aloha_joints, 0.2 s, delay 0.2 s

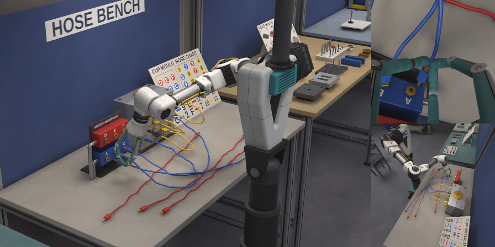R joints 67 25 -94 103 49 -72 -8, 589 36 76, 30 13 -95, -6 99 12, 0, tips 0 -12 198, 1 1 198, -5 3 197. Torso joints 501. Base. Camera -831 1565 1159, 54 -74 -40, -80 -60 0
[1.168, 0.432, -1.640, 1.805, 0.862, -1.261, -0.133, 0.00, 0.000, -0.012, 0.198, 0.001, 0.001, 0.198, -0.005, 0.003, 0.197, 0.501, 0.000, 0.000, 0.000]

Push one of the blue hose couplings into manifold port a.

[1.167, 0.427, -1.640, 1.797, 0.858, -1.263, -0.125, 0.27, 0.000, 0.018, 0.185, -0.036, -0.020, 0.175, 0.027, -0.016, 0.178, 0.501, 0.000, 0.000, 0.000]
